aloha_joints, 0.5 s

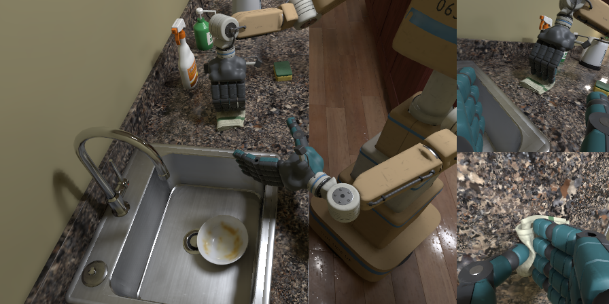R joints 22 41 81 -131 97 128, 535 -448 928, 11 15 -98, 58 79 18, 4, tips 0 -19 181, 43 11 184, 14 11 184, -14 11 184, -43 11 184. L joints 45 -5 33 89 -74 -1, 592 -168 991, 0 -99 -11, -97 -2 23, 156, tips 0 97 180, 43 -93 183, 14 -93 183, -14 -93 183, -43 -93 183. Torso joints 630. Camera 974 258 1650, -32 -56 -77, -81 58 -8
[0.784, -0.080, 0.574, 1.555, -1.298, -0.017, 1.00, 0.000, 0.097, 0.180, 0.043, -0.093, 0.183, 0.014, -0.093, 0.183, -0.014, -0.093, 0.183, -0.043, -0.093, 0.183, 0.379, 0.720, 1.408, -2.285, 1.692, 2.232, 0.03, 0.000, -0.019, 0.181, 0.043, 0.011, 0.184, 0.014, 0.011, 0.184, -0.014, 0.011, 0.184, -0.043, 0.011, 0.184, 0.630]

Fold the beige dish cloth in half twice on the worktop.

[0.785, -0.080, 0.571, 1.556, -1.297, -0.019, 1.00, 0.000, 0.097, 0.180, 0.043, -0.093, 0.183, 0.014, -0.093, 0.183, -0.014, -0.093, 0.183, -0.043, -0.093, 0.183, 0.361, 0.755, 1.413, -2.193, 1.647, 2.232, 0.00, 0.000, 0.003, 0.171, 0.043, 0.001, 0.180, 0.014, 0.001, 0.180, -0.014, 0.001, 0.180, -0.043, 0.001, 0.180, 0.630]
